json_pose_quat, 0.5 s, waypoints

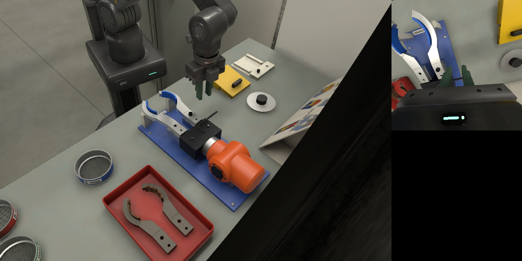R 512 88 133, 0 0 -100, -7 100 0, 24. Base. Camera 1059 -277 723, -55 34 -76, 51 86 2
{"arm": {"position": [0.512, 0.088, 0.133], "rotation": [0.001, -0.034, 0.999, -0.002], "gripper": 0.024}, "base": [0.000, 0.000, 0.000]}

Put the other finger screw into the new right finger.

{"arm": {"position": [0.469, 0.217, 0.120], "rotation": [0.000, -0.313, 0.950, -0.002]}}
